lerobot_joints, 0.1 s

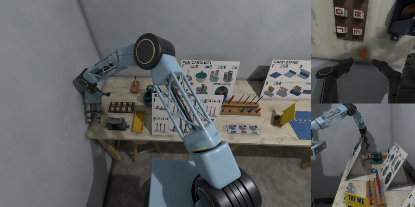R joints -28 62 40 79 -42 49 -109, 551 652 82, -1 11 -99, -99 -10 0, 48, tips 0 -37 176, 30 122 159, 0 35 178, -30 123 158. Torso joints 555. Camera 13 209 897, 59 4 -81, 7 -100 0
{"j1.pos": -28.5, "j2.pos": 62.0, "j3.pos": 39.7, "j4.pos": 79.2, "j5.pos": -41.6, "j6.pos": 48.6, "j7.pos": -108.5, "grip.pos": 32, "thumb_x.pos": 0.0, "thumb_y.pos": -37.1, "thumb_z.pos": 175.6, "index_x.pos": 30.3, "index_y.pos": 122.3, "index_z.pos": 159.2, "middle_x.pos": 0.0, "middle_y.pos": 34.5, "middle_z.pos": 177.7, "ring_x.pos": -30.3, "ring_y.pos": 123.3, "ring_z.pos": 158.3, "t1.pos": 555.1}

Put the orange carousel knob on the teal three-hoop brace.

{"j1.pos": -28.6, "j2.pos": 62.4, "j3.pos": 39.4, "j4.pos": 79.2, "j5.pos": -41.7, "j6.pos": 48.2, "j7.pos": -108.4, "grip.pos": 32, "thumb_x.pos": 0.0, "thumb_y.pos": -36.6, "thumb_z.pos": 175.5, "index_x.pos": 30.3, "index_y.pos": 124.9, "index_z.pos": 156.7, "middle_x.pos": 0.0, "middle_y.pos": 34.4, "middle_z.pos": 177.6, "ring_x.pos": -30.3, "ring_y.pos": 125.7, "ring_z.pos": 156.6, "t1.pos": 554.9}
